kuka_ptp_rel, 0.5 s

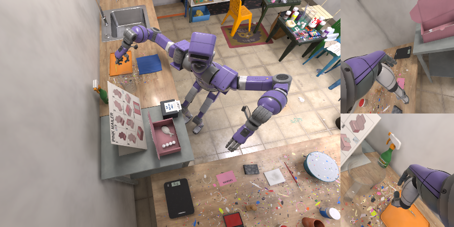R joints 138 102 -73 115 81 -87 27, 395 -484 173, 4 -3 -100, 96 -28 5, 11, tips 17 29 106, 17 65 108, 6 43 74, -10 40 66. L joints 89 125 -44 119 113 -60 3, 340 456 168, 0 0 -100, -100 0 0, 96, tips 15 12 123, 21 -106 124, 4 -106 125, -13 -107 122. Torso joints 359. Base. Camera 776 397 1065, -31 -33 -89, -69 73 -3

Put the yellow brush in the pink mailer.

R: PTP_REL {A1 -3.63, A2 0.68, A3 -6.71, A4 -21.35, A5 -3.77, A6 10.18, A7 -8.51}
R: GRIP(10.4)
L: PTP_REL {A1 0.02, A2 0.01, A3 -0.11, A4 0.03, A5 -0.03, A6 0.06, A7 -0.02}
